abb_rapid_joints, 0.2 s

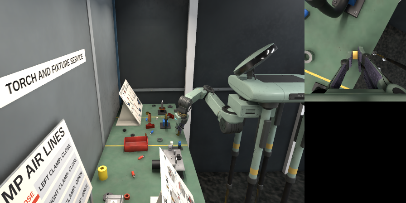R joints 82 105 -68 137 -77 101 121, 546 -104 37, 11 -24 -97, -90 -44 0, 13. Torso joints 616. Base. Camera 720 1148 730, 0 -94 -35, -100 0 -1
MoveAbsJ [82.1,104.9,-68.3,137.4,-76.8,101.2,121.4], vmax, fine, tool0;
g_MoveTo 13.3;
Set_torso [616.1];
Set_base [0.0,0.0,0.0];

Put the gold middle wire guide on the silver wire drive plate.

MoveAbsJ [82.2,105.5,-66.9,136.7,-75.5,101.8,121.0], vmax, fine, tool0;
g_MoveTo 6.5;
Set_base [0.1,0.1,0.0];
